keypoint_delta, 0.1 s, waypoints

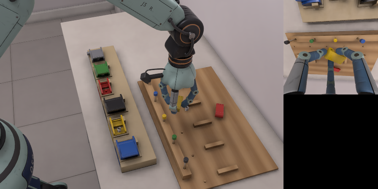R 96 683 607, 0 100 -8, 27 8 96, 29, tips 0 -20 146, 20 12 146, -21 12 147. Base. Camera 794, 0 73 69, 100 0 0

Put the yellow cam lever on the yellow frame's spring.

R482499494492504528503499491t500503498i494497498m506497498 B500500500
